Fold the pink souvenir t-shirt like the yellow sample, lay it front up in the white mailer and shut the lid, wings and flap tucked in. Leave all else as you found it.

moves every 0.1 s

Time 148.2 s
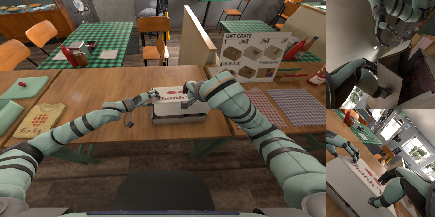C556 R525589320496599512487487598045t512510604i517568605m504568605e589591283 L490606333559566546440574472041t513487605i518434605m503434605e390593265 E500547

R488510501495506497500e499477516
R492506500496504498500e498485510
Re499496503
hold
hold
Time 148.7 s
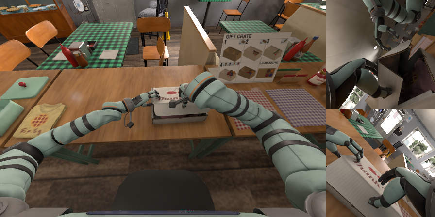C556 R521592321500600507493493599045t512510604i517568605m504568605e589585288 L490606333559566546440574472041t513487605i518434605m503434605e390593265 E500547

hold
R501505500501500500500 Lt500497500i500502500
R502511500502500500500
R502511499502500501500
R502509499503500501500 L501499499i500502499
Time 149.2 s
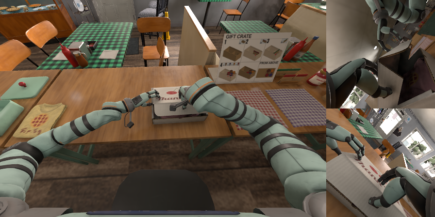C556 R522596321499600509493491599045t512510604i517568605m504568605e589590284 L490606333559566546440574472041t513487605i518434605m503434605e390593265 E500547

R502507499503500500500
R502505499502500500500
R501503500502500500500 Lt500498500
R501502499502500500500
hold
